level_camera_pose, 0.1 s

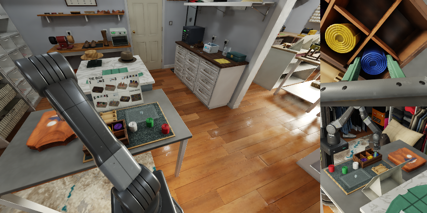R -440 654 505, 0 100 0, -44 0 -90, 55. Base. Camera 728, 0 64 76, 100 0 0
R390663376500600500456500410055 B500500500

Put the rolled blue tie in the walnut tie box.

R390664376500600500456500410045
